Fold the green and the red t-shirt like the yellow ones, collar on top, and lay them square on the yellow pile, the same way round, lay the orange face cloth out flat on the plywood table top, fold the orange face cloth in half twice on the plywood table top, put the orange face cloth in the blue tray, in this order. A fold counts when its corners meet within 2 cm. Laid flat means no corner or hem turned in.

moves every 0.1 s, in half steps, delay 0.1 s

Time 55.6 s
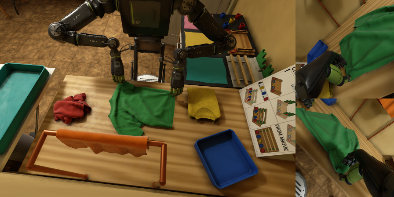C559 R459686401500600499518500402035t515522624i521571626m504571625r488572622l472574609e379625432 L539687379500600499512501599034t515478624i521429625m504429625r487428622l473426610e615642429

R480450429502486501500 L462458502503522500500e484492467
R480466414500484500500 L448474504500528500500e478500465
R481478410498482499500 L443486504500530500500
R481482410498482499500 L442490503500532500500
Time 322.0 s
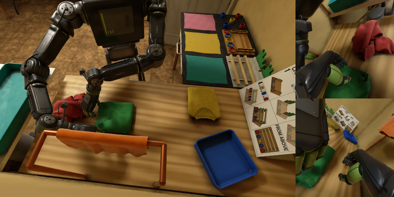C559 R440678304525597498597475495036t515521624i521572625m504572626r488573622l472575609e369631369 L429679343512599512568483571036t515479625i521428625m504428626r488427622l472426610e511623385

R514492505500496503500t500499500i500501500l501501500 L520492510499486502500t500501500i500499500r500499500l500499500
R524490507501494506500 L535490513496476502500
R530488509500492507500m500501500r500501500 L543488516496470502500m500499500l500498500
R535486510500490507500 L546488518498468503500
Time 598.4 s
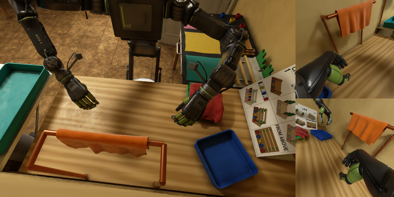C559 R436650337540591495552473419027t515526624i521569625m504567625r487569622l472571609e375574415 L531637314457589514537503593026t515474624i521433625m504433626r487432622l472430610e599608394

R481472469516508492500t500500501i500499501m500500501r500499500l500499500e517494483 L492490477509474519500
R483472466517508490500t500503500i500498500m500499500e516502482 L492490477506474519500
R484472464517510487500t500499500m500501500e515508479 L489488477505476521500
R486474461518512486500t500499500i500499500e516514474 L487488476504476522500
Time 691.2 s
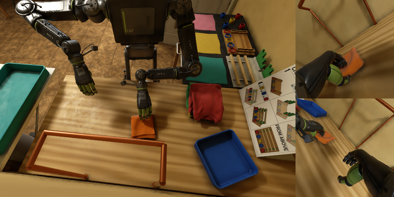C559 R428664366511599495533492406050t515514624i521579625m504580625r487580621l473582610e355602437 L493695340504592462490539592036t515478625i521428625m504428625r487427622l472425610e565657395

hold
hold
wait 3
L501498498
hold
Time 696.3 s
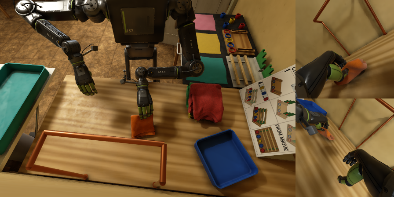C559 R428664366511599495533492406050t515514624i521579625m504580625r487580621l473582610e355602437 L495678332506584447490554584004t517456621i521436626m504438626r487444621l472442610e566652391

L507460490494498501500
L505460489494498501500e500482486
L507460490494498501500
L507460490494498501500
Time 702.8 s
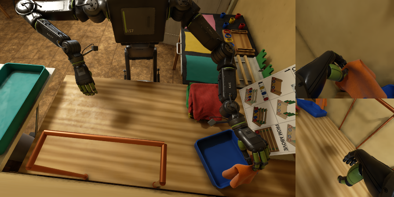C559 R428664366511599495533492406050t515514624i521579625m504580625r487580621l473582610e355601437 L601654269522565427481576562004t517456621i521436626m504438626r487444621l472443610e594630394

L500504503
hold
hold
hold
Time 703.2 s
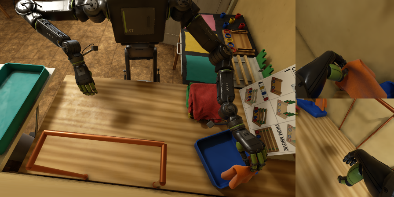C559 R428664366511599495533492406050t515514624i521579625m504580625r487580621l473582610e355601437 L601655269522565427481576562004t517456621i521436626m504438626r487444621l472443610e594631394

hold
L499496502498500499500
hold
hold
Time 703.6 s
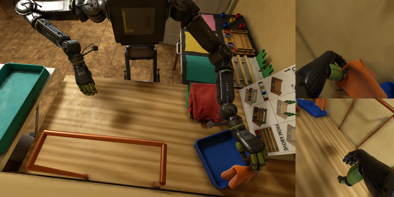C559 R428664366511599495533492406050t515514624i521579625m504580625r487580621l473582610e355601437 L600655269522564427481577561004t517456621i521436626m504438626r487444621l472443610e593631394

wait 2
L499504504
L499514504
L500522503502500501500
L502528504504498501500
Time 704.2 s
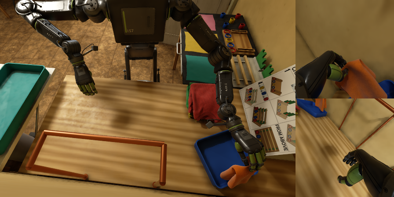C559 R428664366511599495533492406050t515514624i521579625m504580625r487580621l473582610e355601437 L600659269522565427481576562004t517456621i521436626m504438626r487444621l472443610e592633394

L503530507504498501500
L500528510506500502500
L496518519508500503500
L495512528508500503500
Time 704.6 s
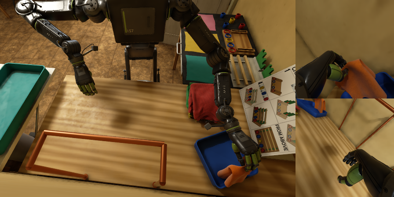C559 R428664366511599495533492406050t515514624i521579625m504580625r487580621l473582610e355601437 L600665271522569431480573566004t517456621i521436626m504438626r487444621l472443610e593634395

L492510531509500504500e527486517
L491510530510500503500
L491510530512500504500
L491512530514500505500
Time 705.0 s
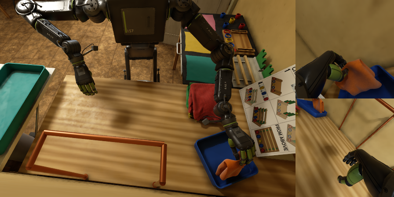C559 R428664366511599495533492406050t515514624i521579625m504580625r487580621l473582610e355601437 L598668278520574436478567571004t517456621i521436626m504438626r487445621l472443610e598631399

L492510529514500505500t502479490
L492512529515500503500
L493514530517500504500
L493516527518500506500i499519493
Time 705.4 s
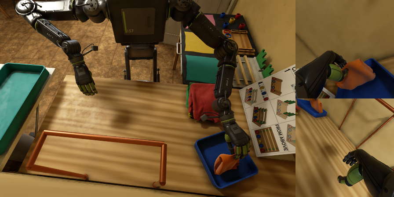C559 R428664366511599495533492406050t515514624i521579625m504580625r487580621l473582610e355601437 L596672284517582445476557578004t517456622i521436626m504438626r487445621l472443610e602628402

L494516525517500507500
L492520521517500507500
L493522520518500506500
L494520518518500506500t502478489
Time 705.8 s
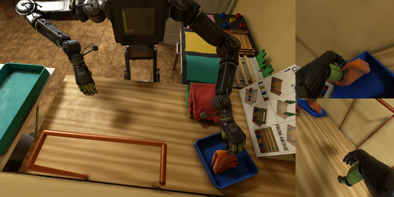C559 R428664366511599495533492406050t515514624i521579625m504580625r487580621l473582610e355601437 L595677289513589457473545585004t517457622i521437626m504439626r487445621l472443610e604625402

L496518517515500503500
L496512512510500503500
Ll500501500
L498500503502500501500r500501500
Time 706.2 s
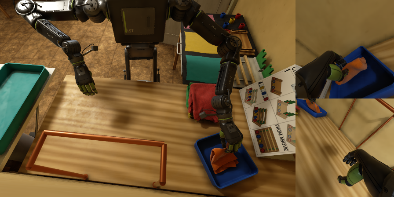C559 R428664366511599495533492406050t515514624i521579625m504580625r487580621l473582610e355601437 L594680292511593464472538588004t517457622i521437626m504439626r487445621l472443610e604624402

L499498502m501510496
hold
hold
L499502504502500501500e499492494
L500510507506500502500
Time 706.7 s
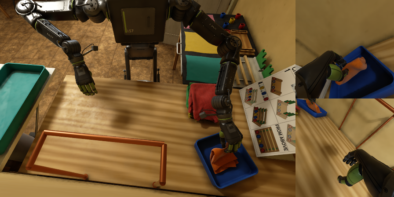C559 R428664366511599495533492406050t515514624i521579625m504580625r487580621l473582610e355601437 L594681292511593465472537589004t517457622i521437626m504439626r487445621l472444610e604624401

L500516507509502501500
L498522506512502504500i499519493
L498524506512500504500
L499522504512500504500
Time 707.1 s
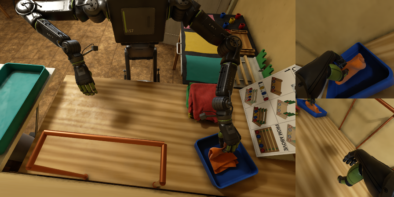C559 R428664366511599495533492406050t515514624i521579625m504580625r487580621l473582610e355601437 L594686293509596473472529592004t517457622i521437626m504439626r487445621l472444610e602623399

L499524502512500504500
L500522500512500504500m500510495
L500524503512500504500
L500522503512500504500t502477488
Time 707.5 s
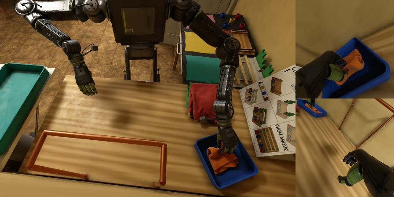C559 R428664366511599495533492406050t515514624i521579625m504580625r487580621l473582610e355601437 L593692293506598482472519594004t517457622i521438626m503440626r487446621l472444610e599623396

L500518503508500503500m501510496
L499514502506500502500
hold
hold
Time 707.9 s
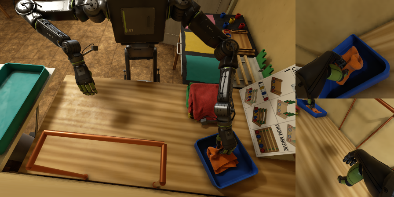C559 R428664367511599495533491406050t515514624i521579625m504580625r487580621l473582610e355601437 L594694293504599486471515595004t517457622i521438625m504440626r487446621l472444610e598624394

hold
L499504504
L498500506t502476488
L498496506502500501500
L497492508
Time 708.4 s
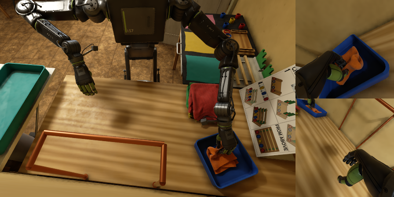C559 R428664366511599495533492406050t515514624i521579625m504580625r487580621l473582610e355602437 L593693294504599486471514595004t517457622i521438625m504440626r487446621l472444610e598623395

L496490512
L497490515
L497492515502500501500
L497496515504500501500
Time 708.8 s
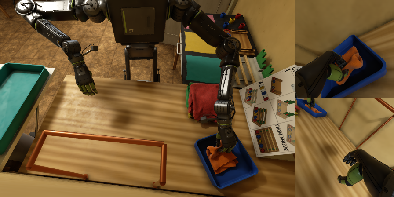C559 R428664366511599495533492406050t515514624i521579625m504580625r487580621l473582610e355601437 L592692296504599487471513595004t517458622i521438625m504440626r487446621l472444610e600622397

L495496514504500501500
L495498514503500502500
L498498513
L497498510502500501500
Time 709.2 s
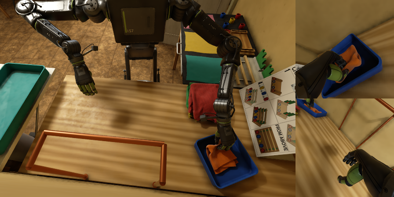C559 R428664366511599495533492406050t515514624i521579625m504580625r487580621l473582610e355601437 L592692299503599490471511595004t517458622i521438625m504440626r487446621l472444610e602622398

hold
L500498503
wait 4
L500498503
hold
hold
Lt502479490i500517494m501509496
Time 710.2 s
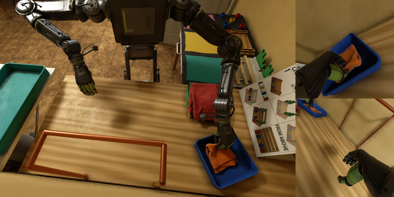C559 R428664366511599495533492406050t515514624i521579625m504580625r487580621l473582610e355601437 L592692300503599490471510595004t517458622i521438625m504440626r487446621l472444610e602622398

L500496500t501483493i500515496m501507497
L500496497t500489496i499511497m500505498r500498500l500498500
L499494494501500498500t498502500i499503499m500500499r500493500l500494500
L501494496t498513501i499495499m500493499r500489500l500492500
L501496498t498515501i500494499m500492499r500489500l500489500
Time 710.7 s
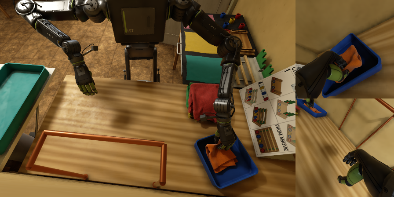C559 R428664366511599495533492406050t515514624i521579625m504580625r487580621l473582610e355601437 L592691298503600491471510595010t516463624i521438626m504438625r487440621l472439610e601621397

Lt498514501i500494500m500492500l501492500
Lt499507500m500497500
Lt500501500i500499500
Li500501500m500501500
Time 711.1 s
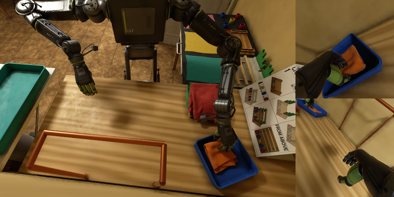C559 R428664366511599495533492406050t515514624i521579625m504580625r487580621l473582610e355601437 L592691298503600491471510595027t515475624i521433625m504432625r487433621l473431610e601621397

hold
Lt500497500m500499501r500504500l500504500
L500490500t500498500m500499500r500503500l500503500
L500480500497498500500t500501500i500498500m500497500r500498500l500498500e504486501
L500468500t500505500i500495500m500496500r500493500l500492500
L500462503t500506500r500492500
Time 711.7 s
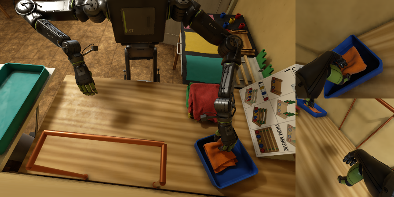C559 R428664366511599495533492406050t515514624i521579625m504580625r487580621l473582610e355601437 L592688298503599490470511595029t515475624i521431625m504430625r487432621l473430610e602619397

L499458504
L499456504
L499454504
L498456506i500499500
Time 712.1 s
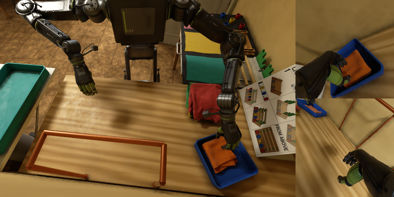C559 R428664366511599495533492406050t515514624i521579625m504580625r487580621l473582610e355601437 L592679299503599490470511595036t515479624i521428625m504428625r487427621l473426610e604616399

L497456508
L497456510t500501500i500498500m500498500r500499500l500498500
L497456515502500501500i500499500
L494458518505500503500t500502500i500499500r500498500
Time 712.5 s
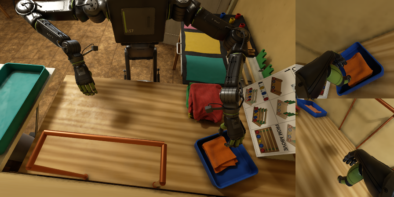C559 R428664366511599495533492406050t515514624i521579625m504580625r487580621l473582610e355601437 L591669300503599490470510595038t515479624i521426625m504426625r487426621l473424610e606612401

L496466517506500502500
L498474513
L499486509
hold
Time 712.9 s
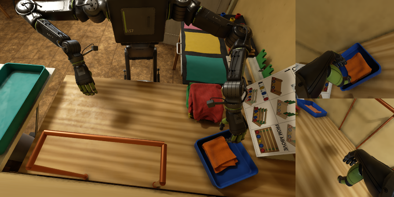C559 R428664366511599495533492406050t515514624i521579625m504580625r487580621l473582610e355601437 L590664303502600493470508595040t515481624i521426625m504426625r487425621l473424610e608610402

hold
hold
B506504500
B516513500
B525519500
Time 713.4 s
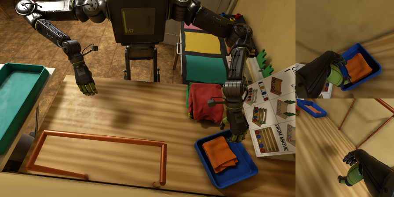C559 R429664365512599494533491406050t515514624i521579625m504580625r487580621l473582610e358602434 L591663301503600492470508595040t515481624i521426625m504426625r487425621l473424610e610610399

L510508493 B525519500
L506506495502500501500 B516512500
hold
hold
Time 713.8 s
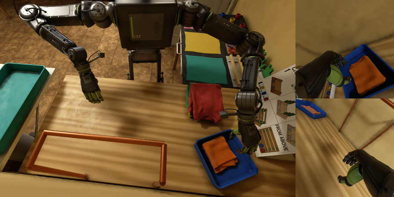C559 R438664355510599496533492406050t515514624i521579625m504580625r487580621l473582610e363601428 L600666292501600494470506595040t515481624i521426625m504426625r487425621l473424610e616610393

hold
hold
hold
hold
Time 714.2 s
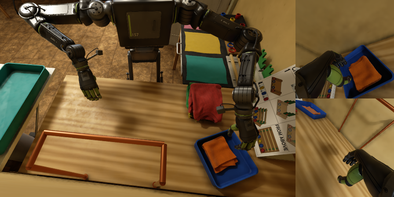C559 R436664357511599495533491406050t515514624i521579625m504580625r487580621l473582610e363602428 L597663294502600493470508595040t515481624i521426625m504426625r487425621l473424610e616610393

hold
hold
hold
hold
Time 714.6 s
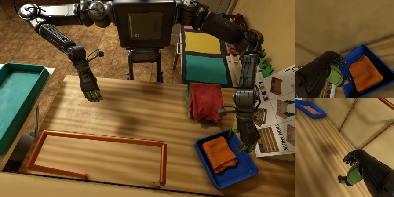C559 R436664357511599495533491406050t515514624i521579625m504580625r487580621l473582610e363601428 L598664294502600493470507595040t515481624i521426625m504426625r487425621l473424610e616610393

Lt507497501i500494500m500499500
Lt532482497i501481500m500488502r500494501l499498500
L500500500t550461484i503453489m500463502r499474501l497492499
Lt546442467i505444479m500434486r497453493l492474492
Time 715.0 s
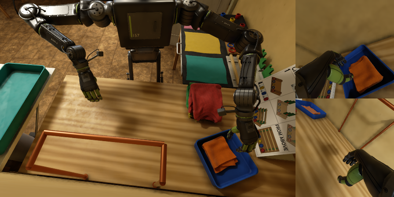C559 R436664357511599495533492406050t515514624i521579625m504580625r487580621l473582610e363602428 L598664293502600493470507595042t545466622i522405625m504412628r487417623l472421609e616610393

Lt518436456i505452473m501440479r496443479l490465485
Lt490448463i503476481m501464481r497457476l491466480
Lt487473479i501494495r499486491l496481486
Lt491492495i498505505m500496496r500497497
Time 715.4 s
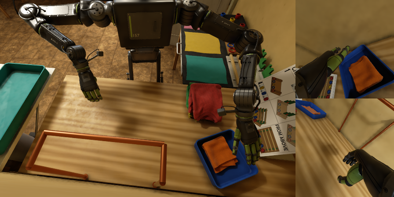C559 R436664357511599495533492406050t515514624i521579625m504580625r487580621l473582610e363601428 L598664294502600493470507595028t561399576i526359600m505353609r483360602l461382591e616610393

Lt498509507i493526520m499523513r500512509l499499498
Lt493523513i491557527m499570514r502553516l501519511
Lt482537511i493577517m501598482r506590491l510561509
Lt469545500i497559505m502577454r506583459l516577481
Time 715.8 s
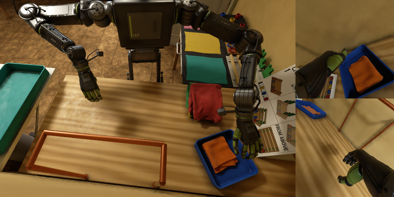C559 R436664357511599495533492406050t515514624i521579625m504580625r487580621l473582610e363601428 L598664294502600493470507595000t550418588i517415629m504421621r489415619l464404601e616610393

Lt473536495m503536453r500546449l513557460
Lt481523493m501506477r500511467l509522465
Lt492509497i500503499
Lt496502497i500503499r501500496l501500494
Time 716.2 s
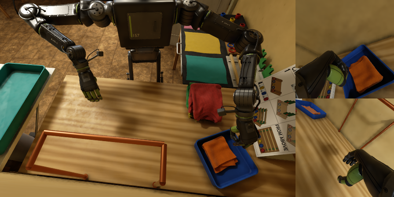C559 R436664357511599495533492406050t515514624i521579625m504580625r487580621l473582610e363601428 L598664294502600493470507595000t523454582i517447626m506456575r489460568l478461564e616610393

L502500497500500497500t498502498i500505498
L507504490497500493500
L511514481497500490500i501504499
L514520470496500485500i500501500
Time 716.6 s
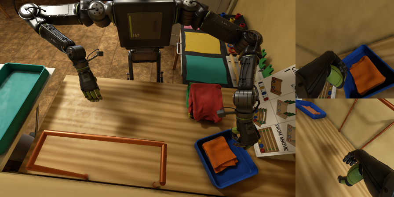C559 R436664357511599495533492406050t515514624i521579625m504580625r487580621l473582610e363601428 L600666291506599492470510595000t521456580i517452624m506456575r490460566l478461560e614611391

L517526466494498481500
L517530466493498483500
L515534469494498484500
L514538473494498484500
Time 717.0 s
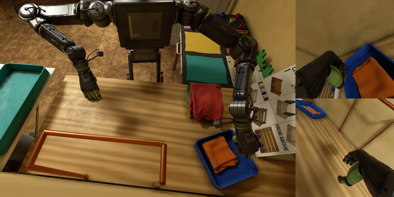C559 R436664357511599495533492406050t515514624i521579625m504580625r487580621l473582610e363601428 L604673283519597488471517594000t521456580i517452625m506456575r490460566l478461560e608614385

L512542477493498485500
L510544480494498488500
L507546483495498489500
L507548487497498490500
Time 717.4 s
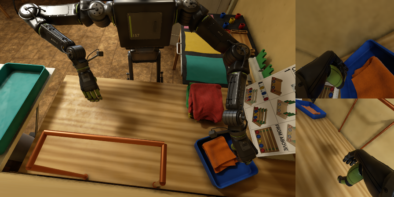C559 R436664357511599495533492406050t515514624i521579625m504580625r487580621l473582610e363601428 L606683278528595485472523593000t521456580i517452625m506456575r490460566l478461560e602621380

L503542492497498493500
L500534497
L500518500497500498500e489506495
L500506503
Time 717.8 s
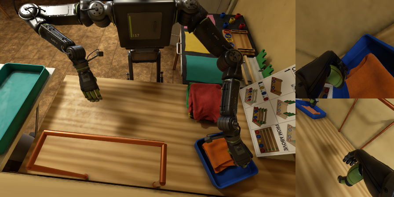C559 R436664357511599495533492406050t515514624i521579625m504580625r487580621l473582610e363601428 L607691276532594484472525593000t521456580i517452625m506456575r490460566l478461560e597625378

hold
hold
hold
L500502500
R502498501 L501506498
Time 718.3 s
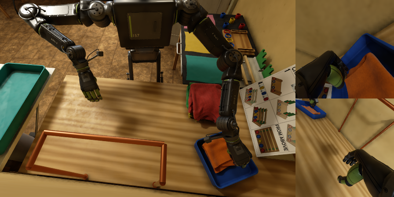C559 R436664357511599495533492406050t515514624i521579625m504580625r487580621l473582610e363601428 L607691276532593484472526592000t521456580i517452625m506456575r490460566l478461560e597625378

L501506498
L503506500
L500506500
L500504500
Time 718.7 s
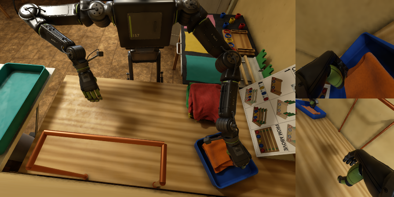C559 R436664357511599495533492406050t515514624i521579625m504580625r487580621l473582610e363602428 L607693276532593484472526592000t521456580i517452625m506456575r490460566l478461560e595626377

L500504500
L502506501
L502506501
L500506503
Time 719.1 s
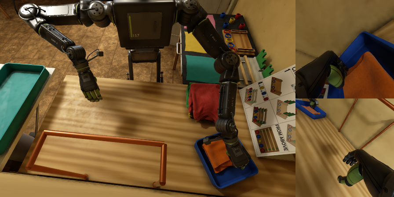C559 R436664357511599495533492406050t515514624i521579625m504580625r487580621l473582610e363602428 L607694275532593484472526592000t521456580i517452625m506456575r490460566l478461560e594627377

L500506503
L500508503
L500508503
L500508503
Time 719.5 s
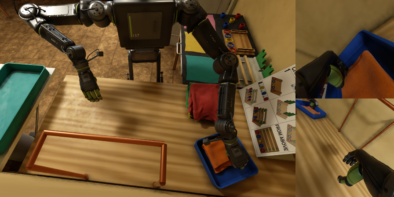C559 R436664357511599495533492406050t515514624i521579625m504580625r487580621l473582610e363602428 L607696275532593484472526592000t521456580i517452624m506456575r490460566l478461560e593628376

L500496503
hold
L502498501
hold
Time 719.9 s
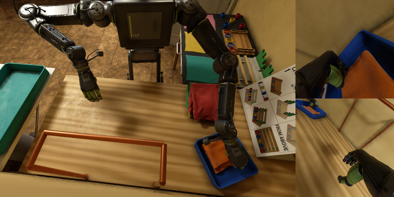C559 R436664357511599495533492406050t515514624i521579625m504580625r487580621l473582610e363602428 L607696275532593484472526592000t521456580i517452624m506456575r490460566l478461560e593628376

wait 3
L503500502
L505498503
L508498506
L511498505
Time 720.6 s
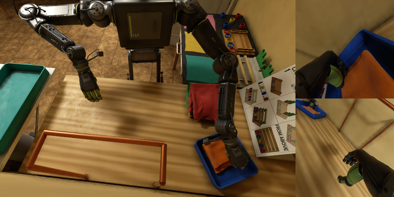C559 R436664357511599495533492406050t515514624i521579625m504580625r487580621l473582610e363602428 L607696275532593484472526592000t521456580i517452624m506456575r490460566l478461560e594628377

L511500505
L511500505498498499500
L511498505i500499500
L509498504
